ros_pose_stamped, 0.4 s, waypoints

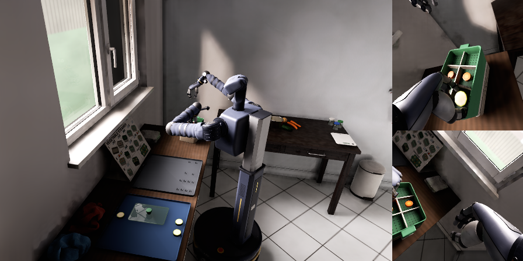R 706 -284 290, 0 0 -100, 61 79 0, 14, tips 15 32 125, 21 61 125, 4 61 126, -12 62 122, -28 63 109. L 517 -99 139, -10 4 -99, -91 39 11, 28, tips 14 -17 124, 15 -76 125, 6 -44 66, -10 -42 59, -22 -41 53. Base. Camera -829 1375 1119, 59 -67 -45, -73 -68 5
right_pose: {position: {x: 0.7060, y: -0.2845, z: 0.2899}, orientation: {x: 0.325, y: 0.946, z: 0.001, w: 0.001}}
right_gripper: {position: 0.0136}
right_thumb: {thumb_x: 0.0152, thumb_y: 0.0324, thumb_z: 0.1245}
right_index: {index_x: 0.0210, index_y: 0.0609, index_z: 0.1248}
right_middle: {middle_x: 0.0040, middle_y: 0.0612, middle_z: 0.1255}
right_ring: {ring_x: -0.0125, ring_y: 0.0615, ring_z: 0.1218}
right_little: {little_x: -0.0276, little_y: 0.0632, little_z: 0.1095}
left_pose: {position: {x: 0.5169, y: -0.0988, z: 0.1390}, orientation: {x: 0.549, y: -0.834, z: -0.045, w: 0.029}}
left_gripper: {position: 0.0279}
left_thumb: {thumb_x: 0.0145, thumb_y: -0.0168, thumb_z: 0.1244}
left_index: {index_x: 0.0148, index_y: -0.0758, index_z: 0.1253}
left_middle: {middle_x: 0.0062, middle_y: -0.0437, middle_z: 0.0656}
left_ring: {ring_x: -0.0101, ring_y: -0.0417, ring_z: 0.0586}
left_little: {little_x: -0.0222, little_y: -0.0407, little_z: 0.0530}
base: {forward: 0.0000, left: 0.0000, turn_left: 0.000}

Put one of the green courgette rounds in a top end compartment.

right_pose: {position: {x: 0.7059, y: -0.2847, z: 0.2904}, orientation: {x: 0.325, y: 0.946, z: 0.001, w: 0.001}}
right_gripper: {position: 0.0137}
right_thumb: {thumb_x: 0.0151, thumb_y: 0.0328, thumb_z: 0.1240}
right_middle: {middle_x: 0.0040, middle_y: 0.0614, middle_z: 0.1255}
right_ring: {ring_x: -0.0125, ring_y: 0.0615, ring_z: 0.1219}
right_little: {little_x: -0.0275, little_y: 0.0632, little_z: 0.1095}
left_pose: {position: {x: 0.5159, y: -0.0963, z: 0.1633}, orientation: {x: 0.554, y: -0.831, z: -0.042, w: 0.029}}
left_gripper: {position: 0.0294}
left_index: {index_x: 0.0155, index_y: -0.0782, index_z: 0.1253}
left_middle: {middle_x: 0.0062, middle_y: -0.0437, middle_z: 0.0658}
left_ring: {ring_x: -0.0102, ring_y: -0.0416, ring_z: 0.0586}
left_little: {little_x: -0.0217, little_y: -0.0406, little_z: 0.0526}
base: {forward: -0.0002, left: 0.0000, turn_left: 0.001}
